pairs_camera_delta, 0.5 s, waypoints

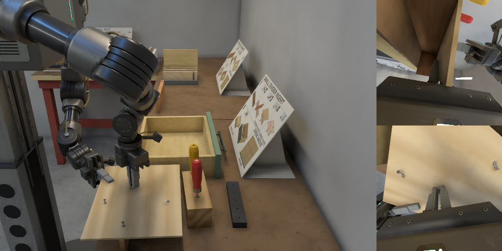R -165 173 959, 0 91 42, 69 31 -66, 8. L -247 177 995, 67 31 -67, 0 -91 -42, 5. Base. Camera 1469, 0 -91 -42

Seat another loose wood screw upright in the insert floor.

R: position x=-4 y=-1 z=-7 rotation rx=+0.0 ry=+0.1 rz=-0.1 grip=+1 | L: position x=+0 y=+0 z=+0 rotation rx=-0.4 ry=-0.1 rz=-0.2 grip=-5
